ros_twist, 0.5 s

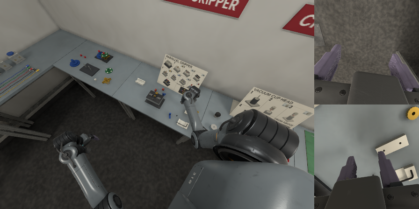R 265 -548 949, 1 0 -100, -99 13 -1, 44. L 587 173 1056, 0 0 -100, 0 -100 0, 94. Base. Camera 200 -49 1791, 29 -35 -89, -77 -64 0

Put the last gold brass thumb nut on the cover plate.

right_twist: {linear: {x: -0.201, y: -0.055, z: -0.070}, angular: {x: -0.01, y: 0.01, z: 0.51}}
right_gripper: {position: 0.044}
left_twist: {linear: {x: 0.000, y: 0.000, z: 0.000}, angular: {x: 0.00, y: 0.00, z: 0.00}}
left_gripper: {position: 0.094}
cmd_vel: {linear: {x: 0.000, y: 0.000}, angular: {z: 0.000}}
